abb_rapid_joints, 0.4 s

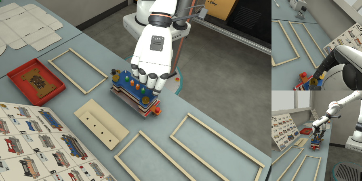R joints -57 8 108 -22 33 12, 394 513 119, 0 0 -100, 68 73 0, 8, tips 22 47 176, 22 88 178, 10 64 89, -14 60 80, -31 59 72. Torso joints 428. Base. Camera 632 753 561, -32 -48 -82, -85 53 2
MoveAbsJ [-57.2,8.1,107.6,-21.5,32.7,11.6], vmax, fine, tool0;
g_MoveTo 7.8;
Set_thumb [21.6,47.0,176.5];
Set_index [22.3,88.1,178.5];
Set_middle [9.6,64.1,89.2];
Set_ring [-14.1,60.0,79.8];
Set_little [-30.9,59.3,72.5];
Set_torso [427.8];
Set_base [0.0,0.0,0.0];

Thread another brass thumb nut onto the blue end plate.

MoveAbsJ [-57.3,8.4,108.0,-22.2,32.2,12.8], vmax, fine, tool0;
g_MoveTo 0.0;
Set_thumb [22.5,59.3,173.3];
Set_index [23.8,75.7,174.2];
Set_middle [9.5,64.2,89.3];
Set_ring [-14.3,60.3,79.4];
Set_little [-30.3,59.3,72.5];
Set_base [0.1,0.0,0.0];
